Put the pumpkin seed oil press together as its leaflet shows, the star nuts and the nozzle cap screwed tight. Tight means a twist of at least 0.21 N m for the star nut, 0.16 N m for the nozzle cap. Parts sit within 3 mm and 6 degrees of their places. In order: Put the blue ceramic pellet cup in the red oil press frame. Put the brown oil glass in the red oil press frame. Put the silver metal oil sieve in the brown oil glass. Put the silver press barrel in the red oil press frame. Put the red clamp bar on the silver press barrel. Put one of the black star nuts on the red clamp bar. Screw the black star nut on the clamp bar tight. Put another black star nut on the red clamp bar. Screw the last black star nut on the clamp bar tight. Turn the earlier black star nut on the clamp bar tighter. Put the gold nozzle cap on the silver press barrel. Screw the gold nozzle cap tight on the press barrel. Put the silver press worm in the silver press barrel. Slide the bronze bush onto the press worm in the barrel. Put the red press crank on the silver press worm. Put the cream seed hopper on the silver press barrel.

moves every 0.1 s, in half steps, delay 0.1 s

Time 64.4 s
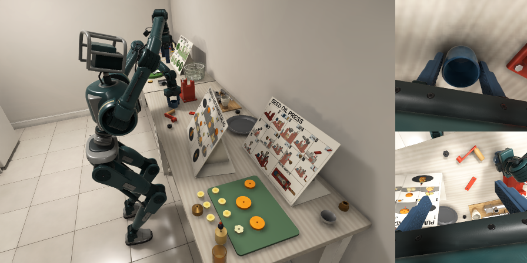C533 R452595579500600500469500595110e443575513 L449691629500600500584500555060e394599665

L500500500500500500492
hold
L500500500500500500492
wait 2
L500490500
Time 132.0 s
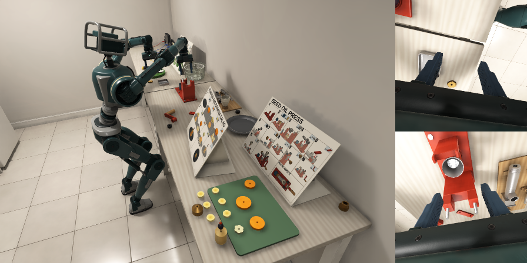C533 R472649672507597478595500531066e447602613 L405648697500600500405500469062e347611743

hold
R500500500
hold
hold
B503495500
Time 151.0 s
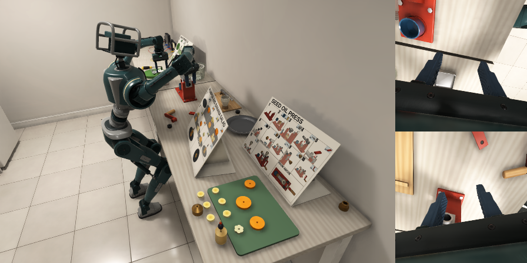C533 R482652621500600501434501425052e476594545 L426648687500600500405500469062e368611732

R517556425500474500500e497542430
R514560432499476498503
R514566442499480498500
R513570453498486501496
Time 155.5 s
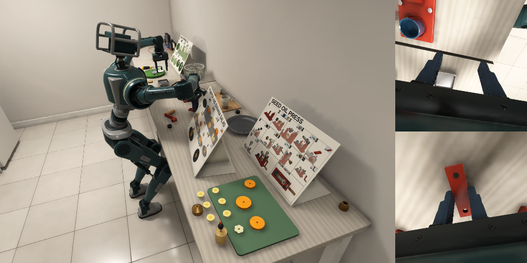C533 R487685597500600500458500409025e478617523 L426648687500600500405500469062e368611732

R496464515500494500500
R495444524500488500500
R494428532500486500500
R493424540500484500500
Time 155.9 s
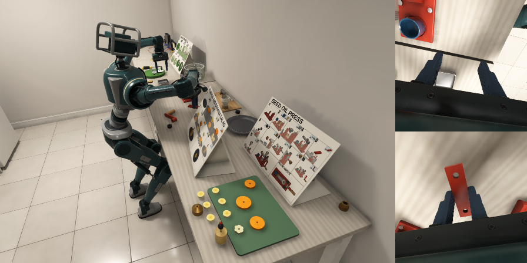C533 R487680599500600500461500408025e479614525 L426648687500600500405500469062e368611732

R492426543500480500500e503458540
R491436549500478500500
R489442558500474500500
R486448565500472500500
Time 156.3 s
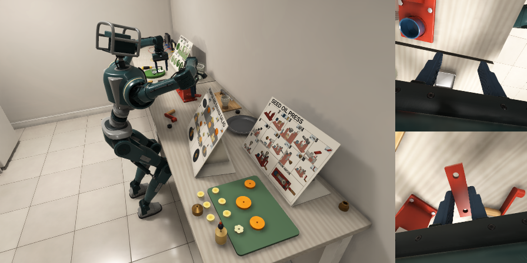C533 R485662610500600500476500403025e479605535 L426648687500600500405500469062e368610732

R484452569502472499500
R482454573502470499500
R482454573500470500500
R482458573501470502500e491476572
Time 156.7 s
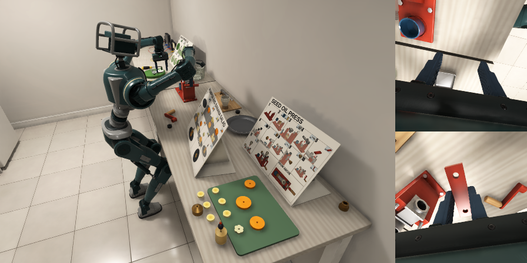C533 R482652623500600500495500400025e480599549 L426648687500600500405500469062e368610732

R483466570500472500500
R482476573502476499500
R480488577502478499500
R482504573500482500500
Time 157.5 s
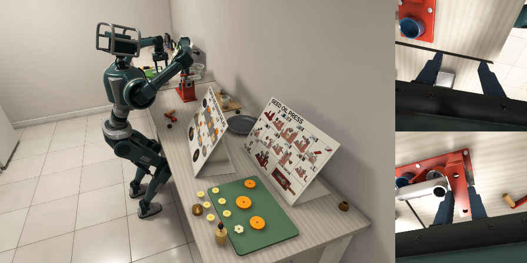C533 R474645654500600499531499405025e477597580 L426648687500600500405500469062e368611732

hold
hold
R500500497
R499502496
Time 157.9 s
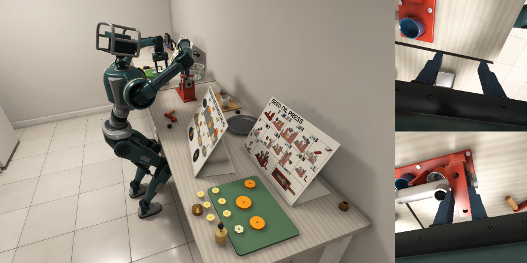C533 R474649655500600500531500405025e477598580 L426648687500600500405500469062e368611732

R498502497
R499502498
hold
hold
hold
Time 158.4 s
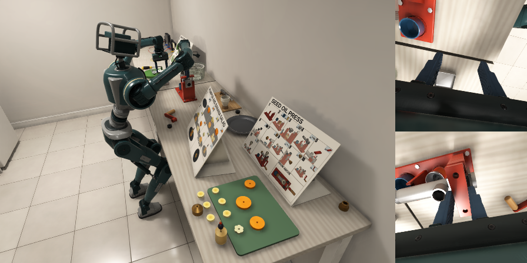C533 R474649655500600500531500405025e478598580 L426648687500600500405500469062e368611732

R500500500
R500502500
R500504500
R500504500
R500504500
R500504500
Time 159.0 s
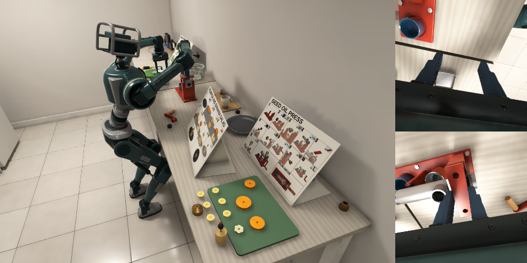C533 R474650655500600500531500405025e478598580 L426648687500600500405500469062e368611732

R500504500
hold
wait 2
R500502500
R498506501
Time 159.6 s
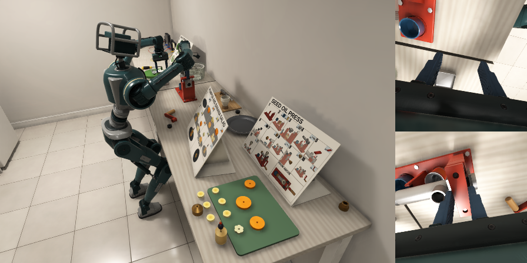C533 R474651655500600500531500405025e478599580 L426648687500600500405500469062e368611732

R498510501
R500510500
R499508498
R500506500
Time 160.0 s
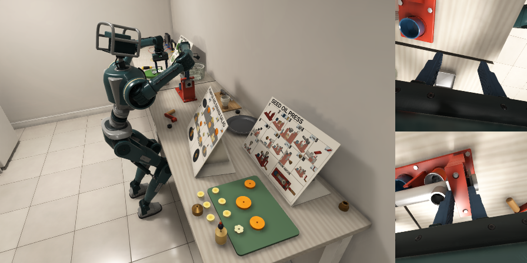C533 R474652655501600500531500405025e478599580 L426648687500600500405500469062e368611732

R500502500
R500500500
hold
hold
R500500500500500500515
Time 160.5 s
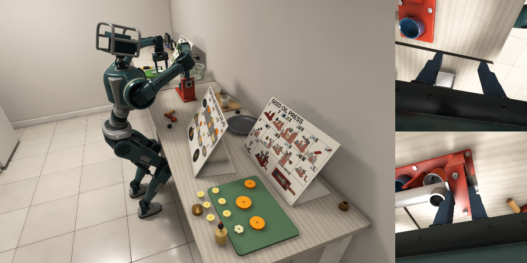C533 R474653655500600500531500405025e479600580 L426648687500600500405500469062e368611732

R500500500500500500505
hold
hold
hold
hold
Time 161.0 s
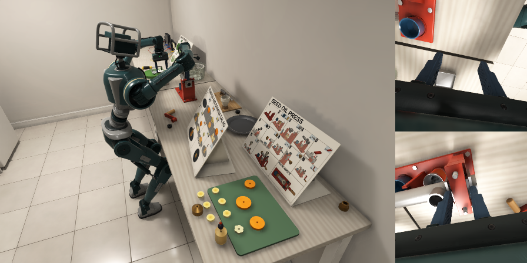C533 R474653655500600500531500405030e479600580 L426648687500600500405500469062e368611732

R500490500
R498478501
R498464501
R500458500
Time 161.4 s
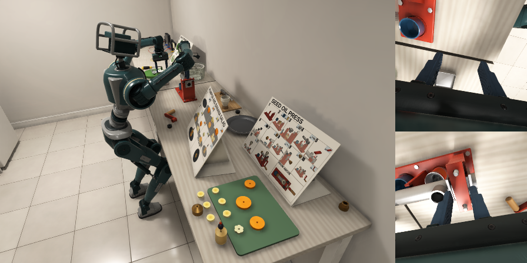C533 R473650655500600500531500405030e478599580 L426648687500600500405500469062e368611732

R502464499
R500474500
R500488500
hold
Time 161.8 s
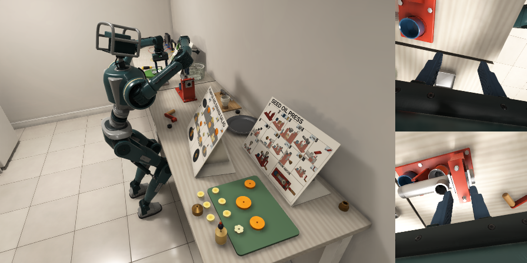C533 R474643655500600500531500405030e476596580 L426648687500600500405500469062e368611732

R501500502
hold
R500500500
R500500497500498500505
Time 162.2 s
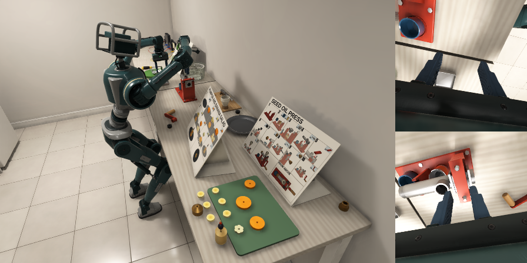C533 R474643655500600500531500405030e476596580 L426648687500600500405500469062e368611732

R510500490500494500500
R521500482500486500504
R536502471501476502500
R545502464500470500503
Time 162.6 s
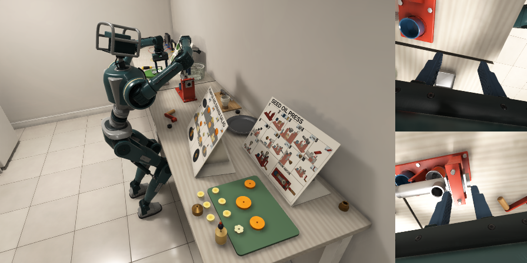C533 R477643652500600500539500408034e477597578 L426648687500600500405500469062e368611732

R549502461500468500500
R547500460500468500500e511508464
R547500460500468500500
R549502459500468500505
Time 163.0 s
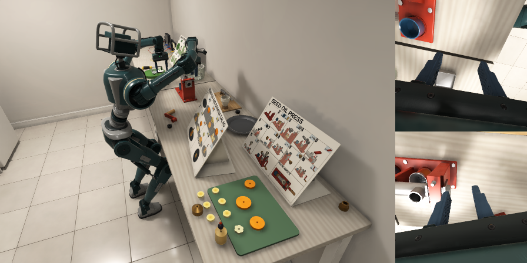C533 R488643643500600500560500420037e481600570 L426648687500600500405500469062e368611732

R549504459500468500500
R549504459500468500500
R549500459499468498500
R549500459499468498504
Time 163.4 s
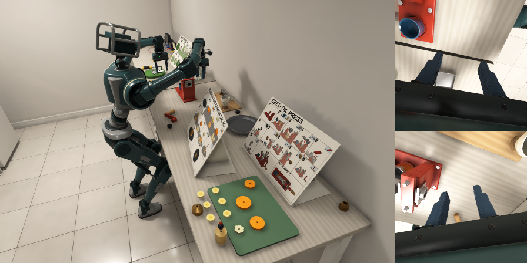C533 R499644634500600500578501438042e483603562 L426648687500600500405500469062e368611732

R551504457500468500500
R554510455500468500500
R560514453500468500500
R563516451500468500500
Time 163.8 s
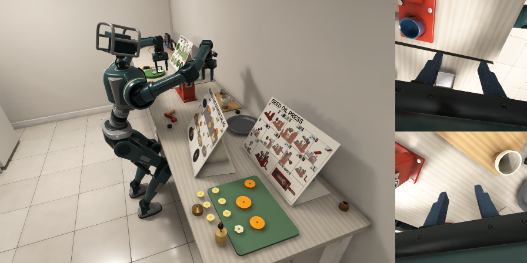C533 R511645624500600500591500459046e485607556 L426648687500600500405500469062e368611732

R566518451500468500500
R567522450499466498500
R567524450499466498500e503512488
R567524450500468500500
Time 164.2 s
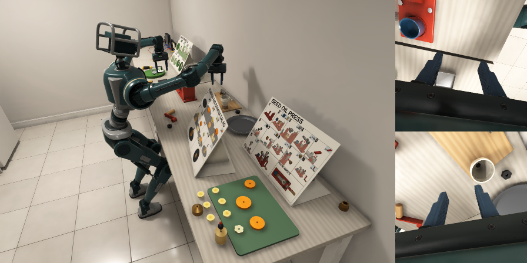C533 R524649614500600500598500480046e486612552 L426648687500600500405500469062e368611732

R566522451500468500500
R566524451499468498500
R567524453500468497500
R564526455502468499500
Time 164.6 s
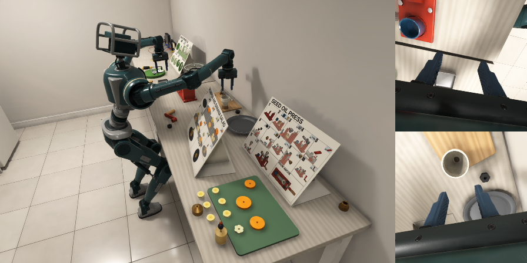C533 R540655601500600500600500508046e487615551 L426648687500600500405500469062e368611732

R557536463500472500500
R548548474499478498500
R538564487499484498500
R528572494499488498500
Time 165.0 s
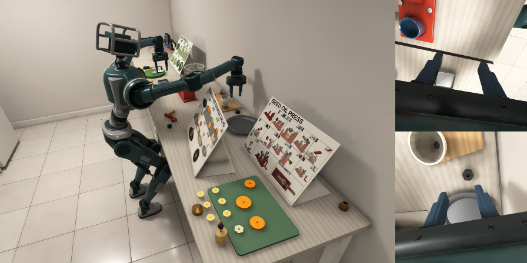C533 R551662594500600500597500526046e489620555 L426648687500600500405500469062e368611732

R518564501
R510548503500498500500
R506530498
R503508500
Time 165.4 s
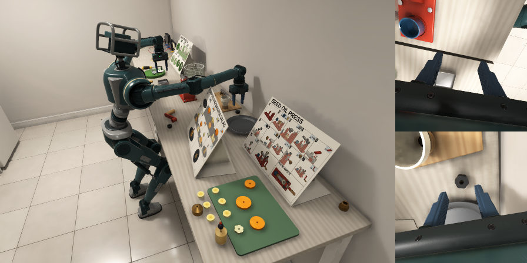C533 R556677594499600500595501531046e490626559 L426648687500600500405500469062e368611732

hold
hold
hold
Re497486500
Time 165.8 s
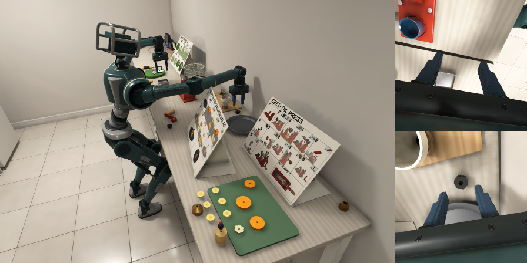C533 R556677594500600500595500531046e490627559 L426648687500600500405500469062e368611732

Re497478502
Re496478505
R500500500500498500500e496478505
Re496478508
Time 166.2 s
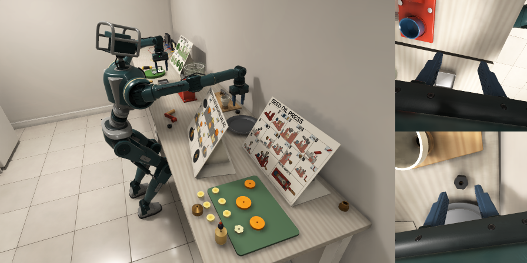C533 R556677594500600500595500531046e490623560 L426648687500600500405500469062e368611732

Re494480509
Re496480511
Re496480511
Re494482512
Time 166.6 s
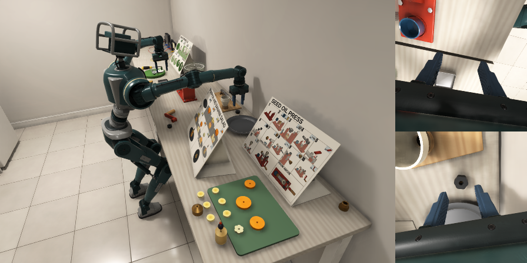C533 R556677594500600500595500532046e489619562 L426648687500600500405500469062e368611732

Re495484514
Re495486514
hold
hold
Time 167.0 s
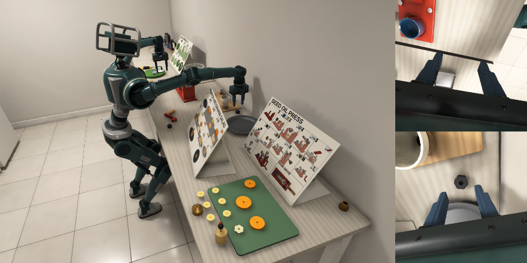C533 R556677594500600500595500532046e488615565 L426648687500600500405500469062e368611732

hold
R502502499500494500500
R502504499500484500500
R502506499500474500500
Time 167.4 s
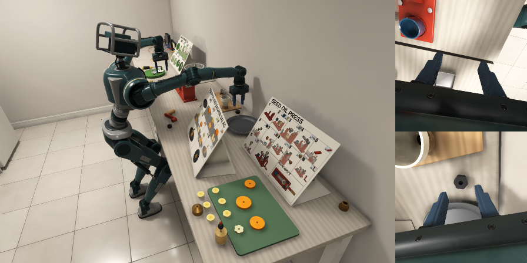C533 R556677594500600500594500535046e488615565 L426648687500600500405500469062e368611732

R500506500500468500500e503512488
R500506500500466500500
R499508498500464500503e503514488
R498508501500464500500
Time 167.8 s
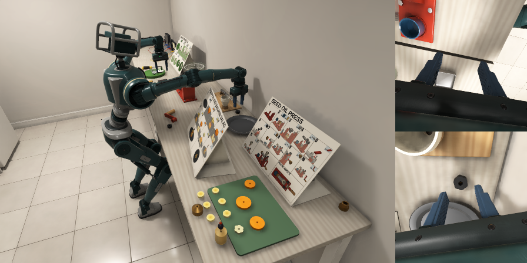C533 R556678594500600500582500557047e488617563 L426648687500600500405500469062e368610732

R500506500500464500495e503514490
R501506502500464500500
R500510500500466500500e504516492
R500508500500466500500
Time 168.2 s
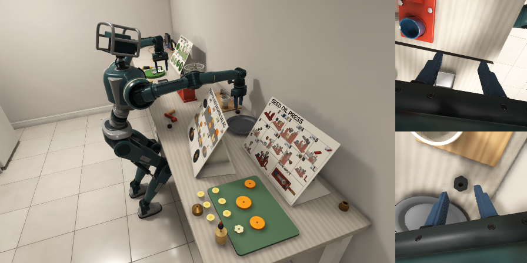C533 R556680594500600500566500576044e489620561 L426648687500600500405500469062e368611732

R499506498500466500500
R498504501500464500500
R501506502500464500500
R503508500500466500503
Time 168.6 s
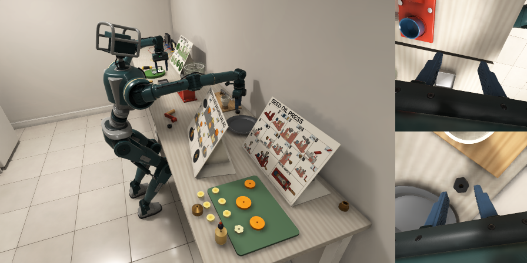C533 R556681594500600500539500592044e489622560 L426648687500600500405500469062e368611732

R500508500500466500500
R500508500500464500496
R500506500500466500495
R500504500500474500500
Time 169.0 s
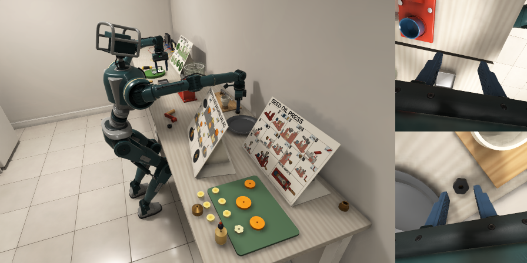C533 R557683594500600500513500599042e490623560 L426648687500600500405500469062e368611732

R500504500500480500500
R500502500
R500500500500498500500
hold
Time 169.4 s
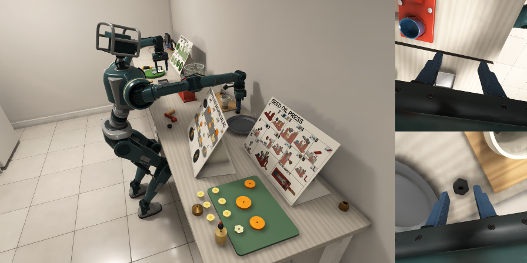C533 R557684594500600500501500600042e490624560 L426648687500600500405500469062e368611732

hold
L500498500
R500502500e500494500 L500492500e500492500
Re501488502 L500484500e500482500
Re503486500 L500478500e500476500
Re502484499 L500472500e500470500
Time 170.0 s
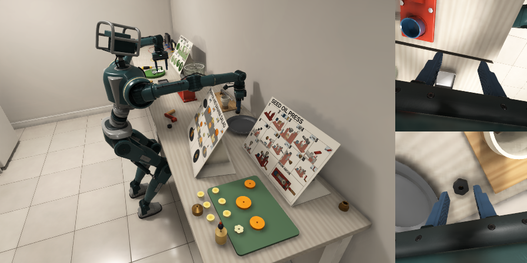C533 R557684594500600500501500600042e490622560 L426646687500600500405500469062e368609732

Re503482500 L500466500e500466500
Re503482500 L500464500e500464500
Re501482502 L500464500e500462500
Re502480503 L500464500e500462500
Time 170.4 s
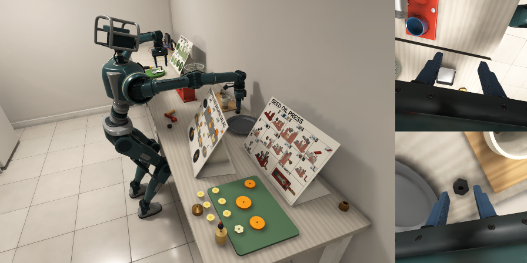C533 R557684594500600500501500600042e490619560 L426638687500600500405500469062e368601732

R500500500e502482503 L500466500e500466500
Re501486502 L500472500e500472500
Re501490502 L500478500e500478500
R500498500 L500486500
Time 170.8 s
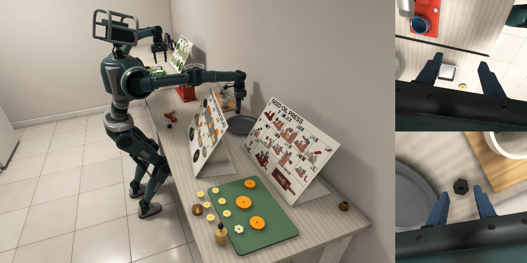C533 R557684594500600500501500600042e491615561 L426631687500600500405500469062e368594732

L500494500
Re501498502 Le500496500
L500496500
L500496500
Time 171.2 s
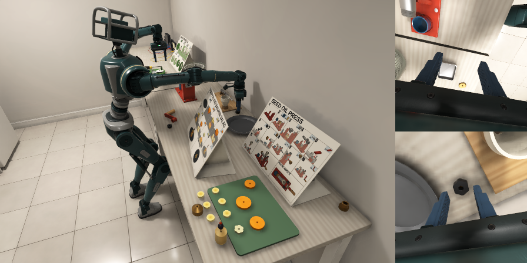C533 R557684594500600500501500600042e491614561 L426629687500600500405500469062e368592732

R500502500e501498502 L500494500e500496500
L500492500
Re500496503 L500492500e500492500
Re501496502 L500492500e500490500
